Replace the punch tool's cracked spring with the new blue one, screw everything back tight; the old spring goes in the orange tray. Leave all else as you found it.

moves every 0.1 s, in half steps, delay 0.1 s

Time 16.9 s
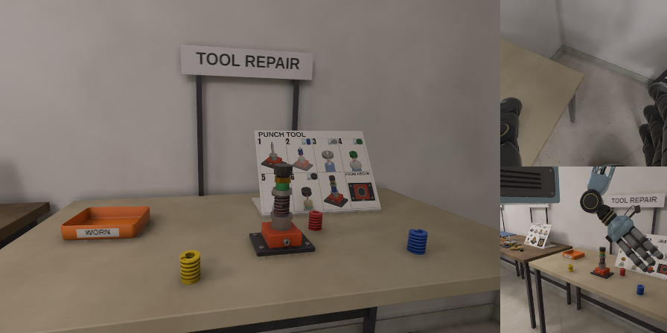C511 R629502344564566541556498417153t500408676i530590678m500590678r470590678e607346337

hold
R492500504508508503500t500503500i500497500m500497500r500497500
R479502511518520509500t500507500i500493500m500493500r500493500
R463504519532536514500t500510500i500490500m500490500r500490500
R449506526544550519500t500510499i500490499m500490499r500490499
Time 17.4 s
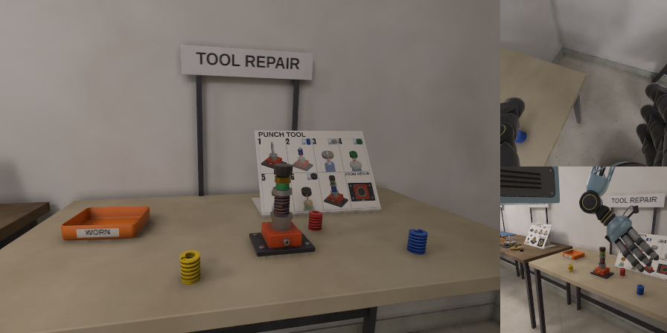C511 R625503346565564540543512410145t500414677i530583679m500583679r470583679e606347339

R440508532554558522500t500509499i500490499m500490499r500490499e489538524
R436510534562564525500t500508500i500490500m500490500r500490500e490544525
R436508534565566527500t500507500i500490500m500490500r500490500e490542523
R437506532568566527500t500507500i500489500m500489500r500489500e487538520
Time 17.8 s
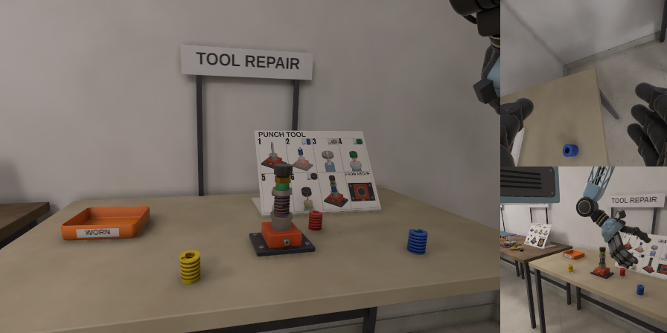C511 R611504353572561535494555417123t500425676i530570678m500570678r470570678e603355343

R439508534568564527500t500507500i500489500m500489500r500489500e488536519
R442508533566564526500t500507499i500488500m500488500r500488500e489534517
R444508533565564527500t500508499i500488500m500488500r500488500e491532515
R446508531566564529500t500509499i500488500m500488500r500488500e495528514
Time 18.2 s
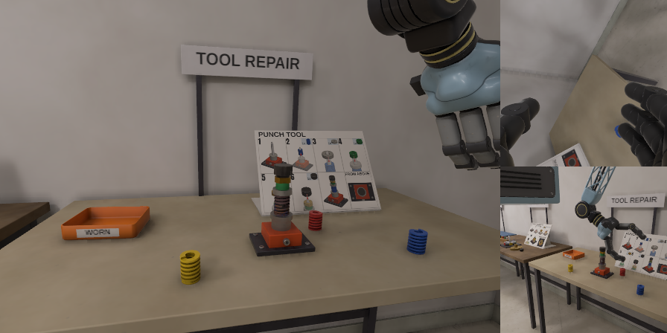C511 R598506360575559529450580466100t500433676i530556678m500556678r470556678e601363347

R448508531566564529500t500509500i500489500m500489500r500489500e494526511
R448508528565566527500t500510500i500495500m500495500r500495500e495524509
R446506527564566529500t500511500i500495500m500495500r500495500e497520508
R445506528564568529500t500511500i500495500m500495500r500495500e499520507
